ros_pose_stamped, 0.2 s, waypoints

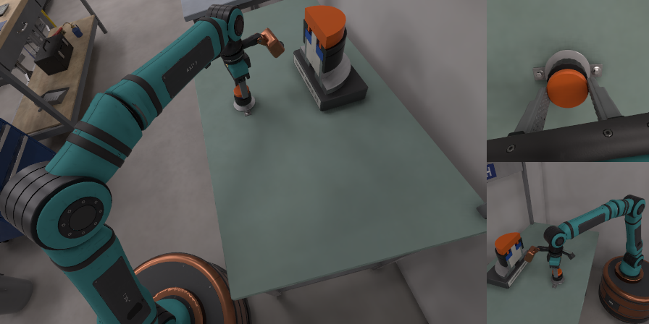R 655 520 70, 0 0 -100, -1 100 0, 52. Base. Camera 530 -109 635, 4 53 -84, 91 -36 -19
pose: {position: {x: 0.6545, y: 0.5198, z: 0.0697}, orientation: {x: 0.007, y: -1.000, z: 0.000, w: 0.001}}
gripper: {position: 0.0523}
base: {forward: 0.0000, left: 0.0000, turn_left: 0.000}

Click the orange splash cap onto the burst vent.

pose: {position: {x: 0.6529, y: 0.5199, z: 0.0675}, orientation: {x: 0.002, y: -1.000, z: 0.000, w: 0.001}}
gripper: {position: 0.0426}
base: {forward: 0.0005, left: 0.0000, turn_left: 0.000}
